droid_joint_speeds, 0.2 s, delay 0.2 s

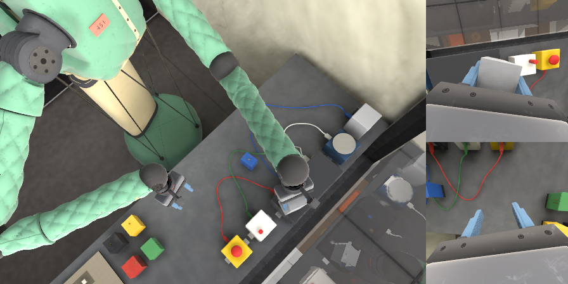R joints 18 72 -40 133 45 -76 60, 562 -387 193, 34 -3 -94, -9 -100 0, 63. L joints 49 -12 -36 67 21 -92 0, 915 -242 239, 26 -22 -94, -65 -76 0, 60. Torso joints 900. Base. Camera 825 -440 1336, -22 24 -95, 89 44 -9

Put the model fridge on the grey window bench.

[0.00, 0.00, 0.00, 0.00, 0.00, 0.00, 0.00, 0.42, -0.23, 0.08, -0.06, 0.54, -0.04, -0.28, 0.14, 0.55, 0.000, 0.000, 0.000, 0.00]
